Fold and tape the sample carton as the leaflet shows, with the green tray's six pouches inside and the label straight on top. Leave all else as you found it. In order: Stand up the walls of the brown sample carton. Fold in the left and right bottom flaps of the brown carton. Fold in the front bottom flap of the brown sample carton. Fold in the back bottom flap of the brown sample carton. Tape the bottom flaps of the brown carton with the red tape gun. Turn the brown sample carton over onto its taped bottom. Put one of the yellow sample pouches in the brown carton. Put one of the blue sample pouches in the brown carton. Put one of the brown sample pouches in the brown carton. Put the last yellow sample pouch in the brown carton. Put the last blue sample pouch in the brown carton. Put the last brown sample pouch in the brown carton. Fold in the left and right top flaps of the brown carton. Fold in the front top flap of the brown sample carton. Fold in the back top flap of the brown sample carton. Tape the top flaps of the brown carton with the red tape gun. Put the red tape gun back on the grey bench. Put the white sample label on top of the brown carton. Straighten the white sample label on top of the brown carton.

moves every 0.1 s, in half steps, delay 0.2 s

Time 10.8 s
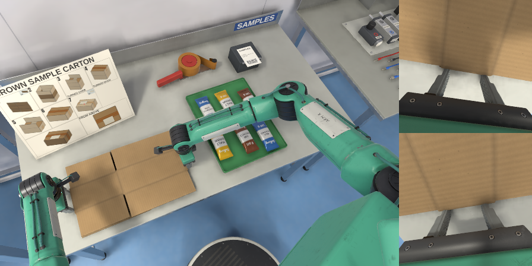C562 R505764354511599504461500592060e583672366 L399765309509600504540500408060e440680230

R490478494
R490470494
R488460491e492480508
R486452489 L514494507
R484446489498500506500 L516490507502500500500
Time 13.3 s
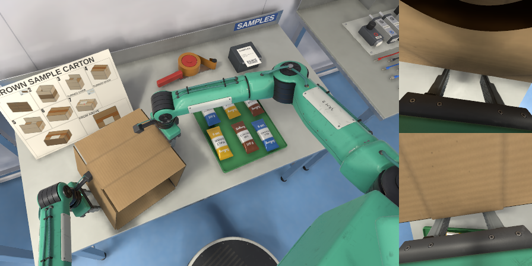C562 R485729359501600500437501578060e576655370 L422762310526594521563500422060e440690212

R460498466502494500500 L518490497534494464500e519524483
R462504462 L510482498530498467500
R464508460 L506476502525498473500
R466510464 L506474502519500481500
R469510469 L504472502515500485500
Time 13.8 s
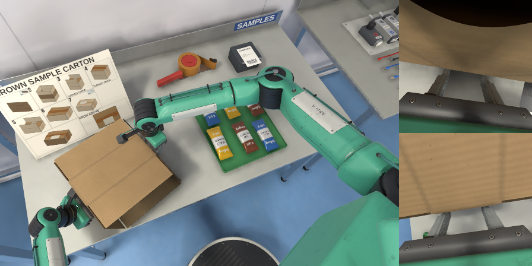C562 R472728349501600500432500573060e562656363 L429759309554567551569500427060e446698204

R475512473e465506476 L504474500511500488500
R479510475e471504479 L506476498506500492500
R483506481e477508481 L506480498
R491506488e485504487 L504484500
R494504490e490502492
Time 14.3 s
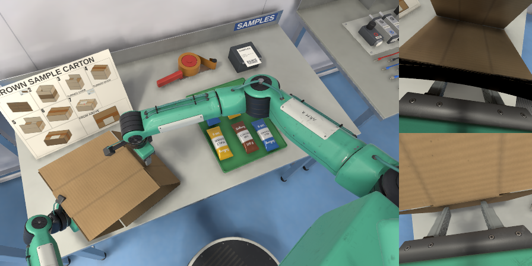C562 R464731341501600500432500573060e554658358 L429753309561555557569500427060e446699203

R498502492 L508492506
R508496502 L508504506500500500500
R519488515 L508514506496500504500
R535484530 L506526502489500512500
R544480536 L504530500485500515500
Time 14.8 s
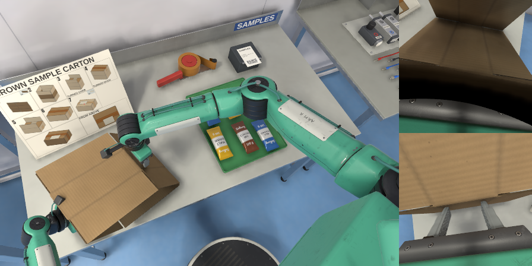C562 R464731341501600501432500573060e555657359 L429754309561556557568500427060e446699203

R548480540 L502528498481498521500
R546482540 L500524498477498525500
R544486538 L500516498475500529500
R542490538 L498512496473500529500
R535492532e529490515 L491504488475500527500
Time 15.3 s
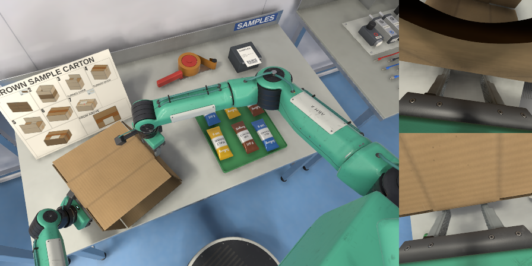C562 R474727350500600500432500573060e565655365 L429761309550572548569500428060e445698204

R529490523 L479494479479500523500
R529484521 L471480471483500519500
R529480523 L469470469485500515500e474470493
R519484517 L481478479490500510500
hold
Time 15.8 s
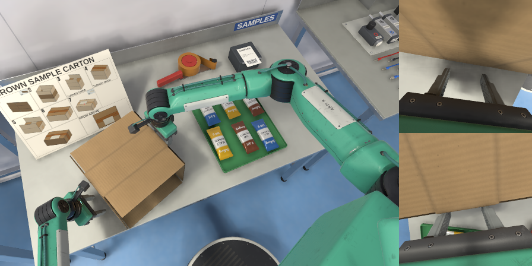C562 R483724359500600500432500573060e575653370 L425761305531590530569500428060e440692203

L502498498
hold
R506496498502502500500 L506496496
R520476493514510499500 L523482479498502500500
R539456486526520497503 L540468458496504498503
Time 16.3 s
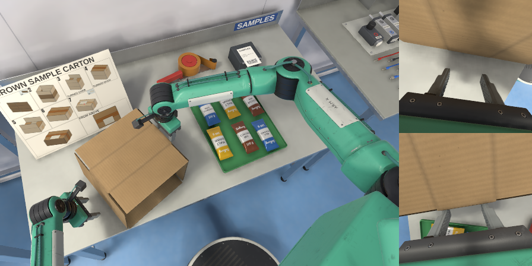C562 R485723361500600500432500573060e577652371 L422759303527593526569500428060e438689202

R557448473532526495503 L555460444496504498500
R574458459532528493497e512472509 L565458439496502498494
R586478448530526493500e514484507 L577460437494504498500
R593500438526522499500e518498505 L587462440494504498500
R587516434523524519500 L599468444494506498500
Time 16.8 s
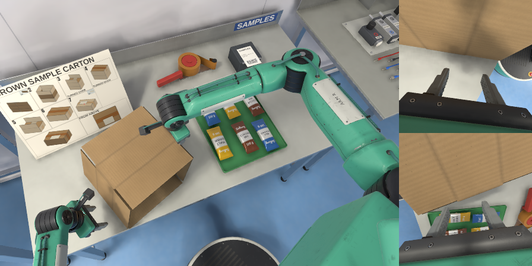C562 R499713354506597525448482583057e582645374 L435750290529593522567497426057e436686185

R575526431520526541500 L604476451492514504500
R561532439515524561500 L592488458489534520500
R548532450513524575497 L574498467486552533496
R536530460510522581507 L555504478486560539500
R528528467508520580500e579570482 L543504486486562541496
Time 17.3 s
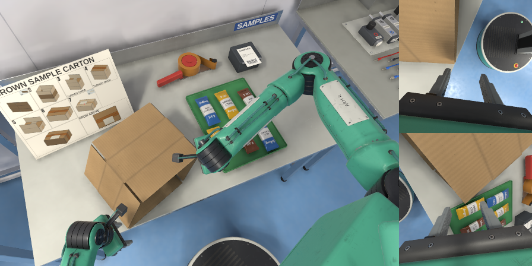C562 R518717339487590542475456586057e594652376 L458744277525596512557496418057e436685179

R521526471506518582500e573568475 L534504492486564543500
R517520475506518584497e568574465 L528502495486564545500
R517516479502520584500e562578457 L524500501488562545500
R517514483500520584500e548574454 L520500505488562545500
R513514487496518584500e530568455 L514500509488560543500
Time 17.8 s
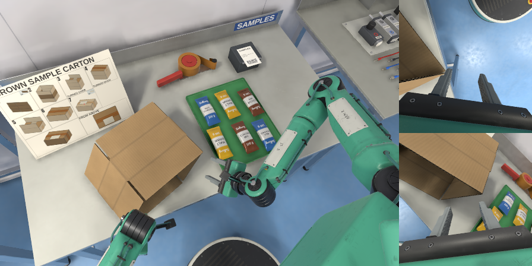C562 R525725330439556555530452582051e615672370 L469745274486599495502496400052e435686193

R508514492492518580500e514564457 L507500514488556543503
R506514500489518574500e502558458 L503502516488554541500
R502512504485518571503e492552460 L503502516490552540495
R495510512481516563500e486544465 L499500518492546538500
R491510520477514557497e483534473 L497500522492542536500
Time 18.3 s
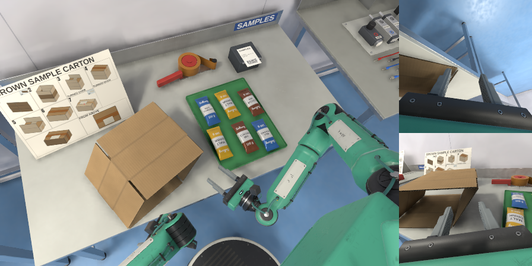C562 R528730328427503568568502573051e622693355 L472746278443582506451472417055e437684214

R483508529474510549500 L491498526495536532500
R478506533474506539500 L487498527497530528500
R485504521483502521500 L491500518497520518500
R498500506494500508500
R502498498
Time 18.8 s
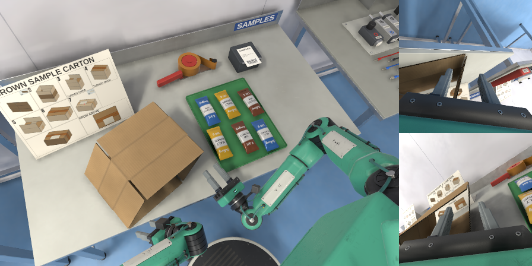C562 R524732335437487576563548560051e619699351 L470746285426563525438451439050e437681224

hold
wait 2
L500498498
hold
L500498498
hold
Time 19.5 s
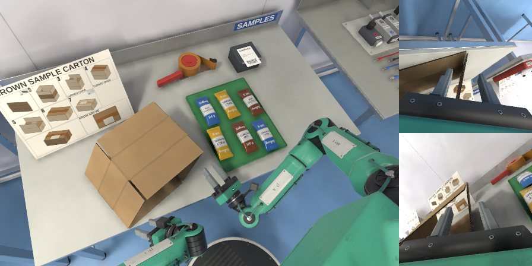C562 R524732335437488576563550560051e619699351 L470746285426562526437450440050e437681223

hold
R481500523496502504500 L481500519496500506500
R462502546492502508500e479490513 L462502540494500510500
R455502554e475486517 L456502546494500506500
R460500548498500502496e479488513 L458500540498500502496
R468498535e484492509 L466496533
R475496525500500500488e486494507 L477496525500502500484
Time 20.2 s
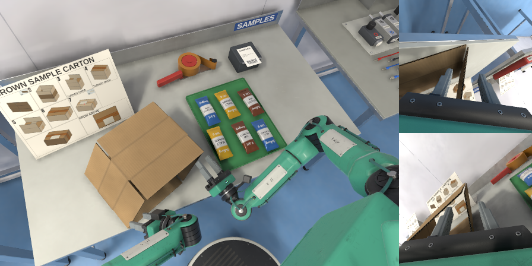C562 R516733345438488578561554557050e615697353 L462747293423560523440445442050e437677227

R483498515 L485498517
R490498510 L491498512
R496500504 L496498504
L500498500
R500498498
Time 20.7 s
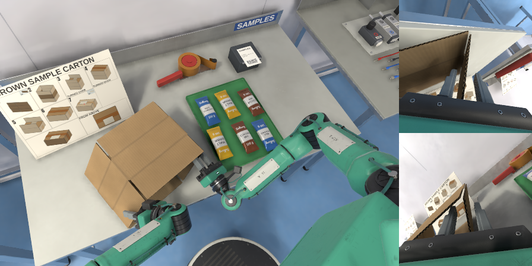C562 R511733350438488578561554557034e613696354 L456746299423560523439445443034e436676228

R500498498500500500482 L502498498502500500482
hold
R502498498 L500500498
hold
hold
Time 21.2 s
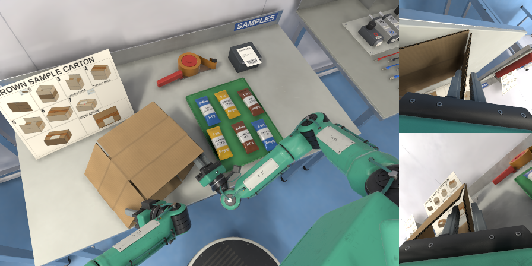C562 R511733350438488578561554557016e613696354 L456746299423560524439445442016e436676228

R502498498500500500484 L502498498500500500484
hold
hold
R500498498 L500498498
hold
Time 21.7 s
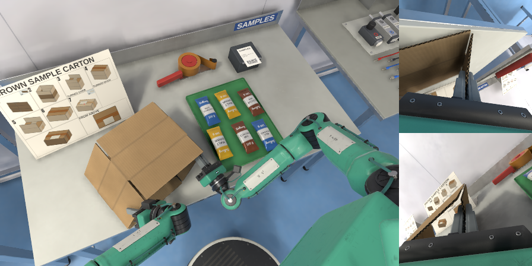C562 R511733350438489578561555557003e613696354 L456747299424560524439445442003e436676228

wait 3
R494472498498500490500 L498474500498500490500
R486444497497500478500e499470526 L496448500497500478500
R482424497499498468500e496454536 L498430500499498468500
R478416501504494460500e496446540 L504420500504494460500
R469410511506486454500e494430548 L512410501506488452500
R461408518506480450500e492414554 L518410499506480448500
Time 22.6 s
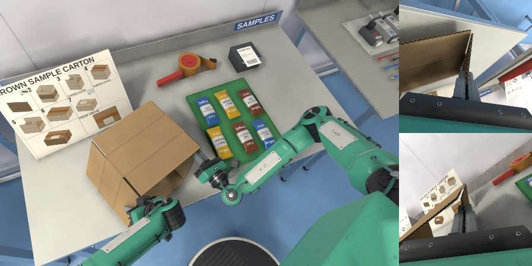C562 R508721350436502577571542557003e613687361 L456735299436574522430457442003e429667221

R455408518506474446500e488400553 L516408499506472446500
R449412518507468444500e484388551 L514408501507468444500
R445422520502462446500e484382545 L514414501504464446500
R445434526498460450500e484380537 L518422503500460448500e492482490
R443446531492462454500 L518430509492460452500e496484506
